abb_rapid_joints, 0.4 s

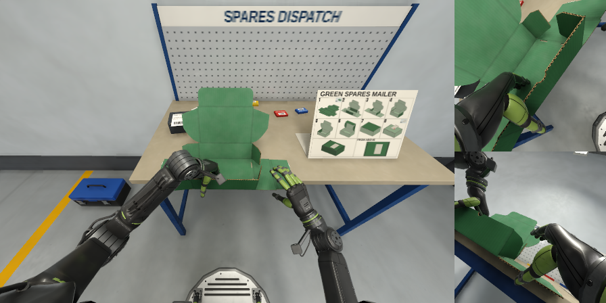R joints -21 6 12 112 123 -42 -106, 415 -176 46, 81 49 -34, 28 18 94, 96, tips 15 -12 123, 21 106 124, 4 106 125, -13 107 122, -27 102 103. L joints 33 22 -41 118 27 -94 28, 436 67 21, -6 3 -100, -91 41 7, 96, tips 15 12 123, 21 -104 125, 4 -107 125, -13 -107 122, -28 -105 102. Torso joints 440. Base. Head 0 45. Camera 100 1 532, 71 0 -71, 0 -100 0
T_ROB_R: MoveAbsJ [-20.7,6.0,11.8,112.5,122.6,-41.6,-105.8], vmax, fine, tool0;
T_ROB_R: g_MoveTo 96.0;
T_ROB_R: Set_thumb [15.2,-11.9,123.0];
T_ROB_R: Set_index [21.3,105.5,124.3];
T_ROB_R: Set_middle [4.1,106.4,125.1];
T_ROB_R: Set_ring [-12.7,106.9,122.0];
T_ROB_R: Set_little [-27.3,102.1,103.4];
T_ROB_L: MoveAbsJ [32.9,22.1,-41.5,117.9,27.1,-94.1,28.4], vmax, fine, tool0;
T_ROB_L: g_MoveTo 96.0;
T_ROB_L: Set_thumb [15.2,11.9,122.8];
T_ROB_L: Set_index [21.1,-103.6,124.9];
T_ROB_L: Set_middle [4.3,-107.3,124.8];
T_ROB_L: Set_ring [-12.5,-106.5,121.7];
T_ROB_L: Set_little [-27.9,-104.6,102.1];
Set_torso [440.3];
Set_base [0.0,0.0,0.0];
Set_head [0.0,45.1];

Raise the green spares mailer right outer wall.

T_ROB_R: MoveAbsJ [-16.4,11.9,6.5,110.8,128.9,-35.8,-108.6], vmax, fine, tool0;
T_ROB_R: Set_thumb [14.7,-11.4,123.5];
T_ROB_R: Set_index [21.2,105.8,124.2];
T_ROB_R: Set_little [-27.6,104.1,102.4];
T_ROB_L: MoveAbsJ [32.9,21.9,-41.6,116.8,27.9,-94.4,28.0], vmax, fine, tool0;
T_ROB_L: Set_thumb [15.2,12.8,122.8];
T_ROB_L: Set_index [21.2,-106.1,123.9];
T_ROB_L: Set_middle [4.7,-107.6,126.3];
T_ROB_L: Set_ring [-12.5,-106.6,121.6];
T_ROB_L: Set_little [-28.4,-104.7,101.8];
Set_head [-0.1,45.1];
